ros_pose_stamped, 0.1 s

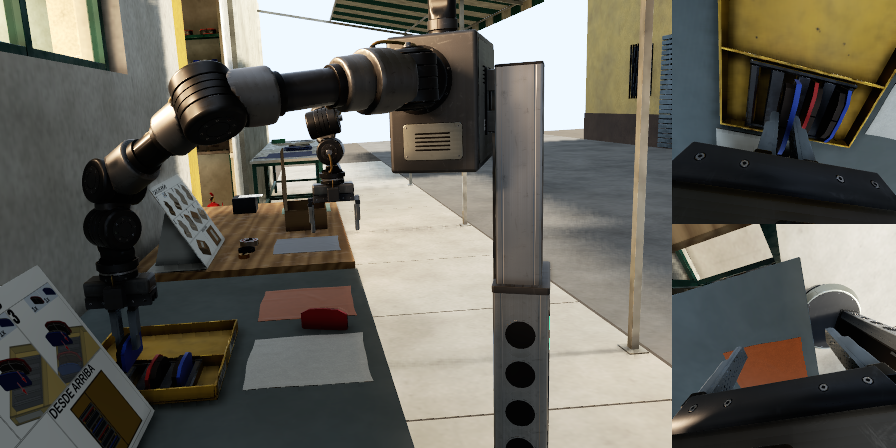R 381 -149 153, 0 0 -100, -93 -36 0, 110. L 526 551 91, 0 0 -100, -93 -37 0, 16. Base. Camera -175 1354 480, 34 -92 -20, -94 -33 -6
right_pose: {position: {x: 0.3813, y: -0.1493, z: 0.1530}, orientation: {x: 0.825, y: -0.565, z: 0.001, w: 0.001}}
right_gripper: {position: 0.1100}
left_pose: {position: {x: 0.5258, y: 0.5513, z: 0.0907}, orientation: {x: 0.829, y: -0.559, z: 0.001, w: 0.000}}
left_gripper: {position: 0.0156}
base: {forward: 0.0000, left: 0.0000, turn_left: 0.000}

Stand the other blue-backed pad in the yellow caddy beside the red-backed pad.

right_pose: {position: {x: 0.3816, y: -0.1496, z: 0.1528}, orientation: {x: 0.825, y: -0.565, z: 0.001, w: 0.001}}
left_pose: {position: {x: 0.5259, y: 0.5513, z: 0.0686}, orientation: {x: 0.832, y: -0.555, z: 0.002, w: 0.000}}
left_gripper: {position: 0.0004}
